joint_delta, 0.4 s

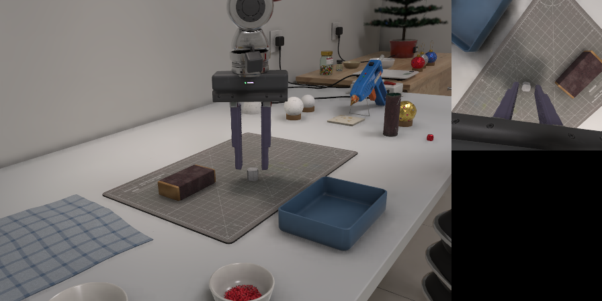R joints 5 43 87 0 50 -82, 656 -60 38, 1 0 -100, 97 -24 1, 37. Camera 770 669 314, -9 -94 -32, -99 11 -5

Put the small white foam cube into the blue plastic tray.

R500515505500481500482
